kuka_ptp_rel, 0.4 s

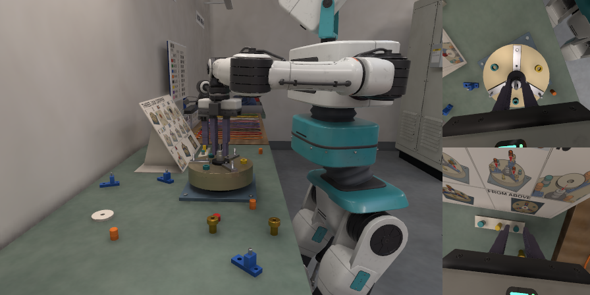R joints 68 84 -75 95 -93 84 24, 393 -510 866, 0 0 -100, -22 -98 0, 38. L joints 92 6 -87 94 -88 93 -34, 386 -47 943, 0 0 -100, -84 54 0, 25. Torso joints 350. Base. Camera 509 881 1192, -13 -96 -24, -99 14 -1

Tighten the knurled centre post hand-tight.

L: PTP_REL {A1 -0.30, A2 0.07, A3 0.30, A4 0.12, A5 -0.19, A6 0.23, A7 -28.95}
L: GRIP(0.0)
